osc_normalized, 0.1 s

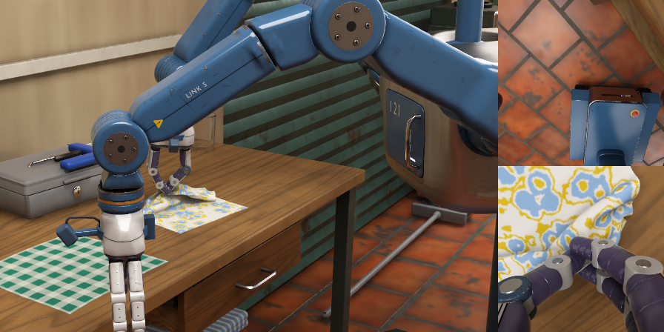R 534 -350 52, 9 -12 -99, 100 0 10, 0, tips 0 -5 146, 12 -1 146, -12 3 148. L 660 225 70, 0 0 -100, 0 -100 0, 126, tips 0 75 145, 12 -74 147, -12 -74 147. Camera 717 1200 567, -21 -93 -29, -98 22 1

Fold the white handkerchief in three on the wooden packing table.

[0.025, -0.031, -0.006, 0.012, -0.011, -0.059, 1.00, 0.000, 0.000, 0.000, 0.000, 0.000, 0.000, 0.000, 0.000, 0.000, 0.000, 0.000, 0.000, 0.000, 0.000, 0.000, -1.00, 0.000, 0.000, 0.000, 0.000, 0.000, 0.000, 0.000, 0.000, 0.000]
